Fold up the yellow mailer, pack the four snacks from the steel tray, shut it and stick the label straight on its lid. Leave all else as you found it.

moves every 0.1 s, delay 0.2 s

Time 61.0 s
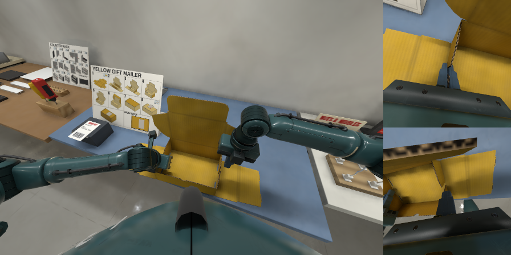C545 R534610312483598507595518475000e607562287 L471630330514583554596502472003e390573281 E500545

R553517483502500507500 L498504501499499494500
R552520484501500505500
R549524485501500505500
R538536489501500505500
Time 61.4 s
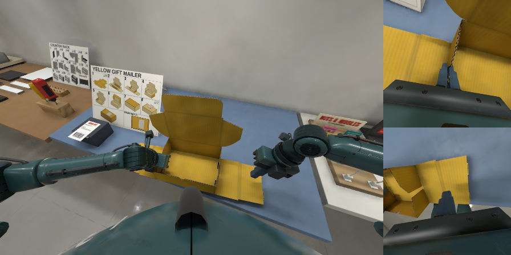C545 R557616305469595510592533477000e628553258 L471629331519583553596495473003e388572279 E500545

R524544493501500505500
R511532497
hold
R500501500
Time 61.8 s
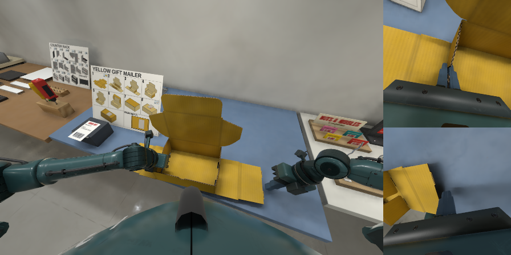C545 R571631301462592511589540477000e632546244 L471629330519583553596495473003e388572279 E500545

hold
R498500501501500502500
R485501504503500513500
R474500506506500524514 L500504500501500500500
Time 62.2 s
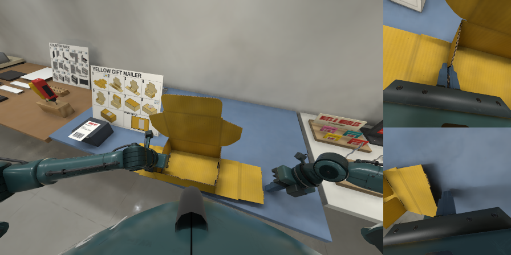C545 R571632301462592511589540477000e632546244 L471629331519583553596495473003e388572279 E500545

R475492507507501526500 L500504500501500502500
R481484506506501523528 L500505500502500503500
R480480505505500520500 L503505499502500503500
R481482506505500518526 L503505499502499503500
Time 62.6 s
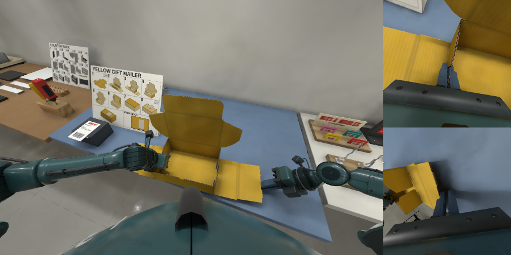C545 R563630303436575519572567481012e632546243 L470629331516583553596499472003e388572279 E500545

R481485506505500516500
R478490506504500514523
R473496506503499511500 L502505500501499500500
R474501506502499508521
